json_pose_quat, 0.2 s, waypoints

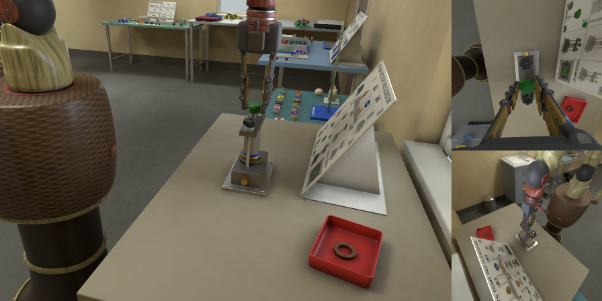R 593 -137 1007, 0 0 -100, 96 -28 0, 33. Base. Camera 495 -913 1263, 4 89 -44, 100 -3 3
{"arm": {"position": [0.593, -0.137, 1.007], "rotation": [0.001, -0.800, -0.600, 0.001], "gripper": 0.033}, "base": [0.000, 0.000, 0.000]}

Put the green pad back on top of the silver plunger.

{"arm": {"position": [0.593, -0.136, 1.011], "rotation": [-0.001, -0.804, -0.595, 0.000], "gripper": 0.020}, "base": [0.001, -0.001, 0.000]}
